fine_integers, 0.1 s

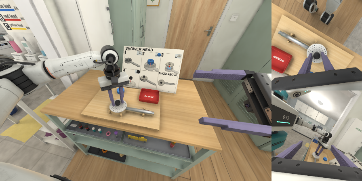R 380 -88 296, -7 100 -7, 94 9 34, 128. L 469 227 76, 0 0 -100, -68 73 0, 39. Camera 151 25 464, 73 22 -64, 29 -96 0
37964,-8772,29570,-10089,-15398,-13701,12800,46936,22710,7649,11459,-29247,-19,3883

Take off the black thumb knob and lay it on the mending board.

37985,-8777,29565,-10091,-15399,-13702,12800,46954,22731,7680,4455,-31109,-9,3882
